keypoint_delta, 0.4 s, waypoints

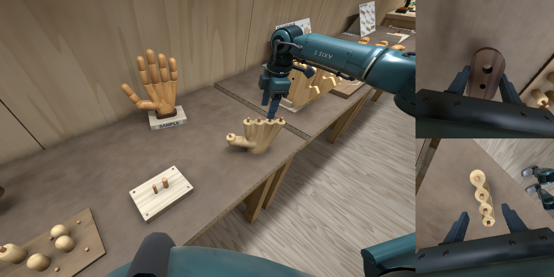R 201 349 514, 0 100 0, 3 0 -100, 65. L -634 471 252, 0 100 0, 79 0 -62, 55. Base. Camera 557, 0 69 73, 100 0 0

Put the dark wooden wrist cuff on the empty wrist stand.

R500500500 L644470524491501505511501499 B500500500
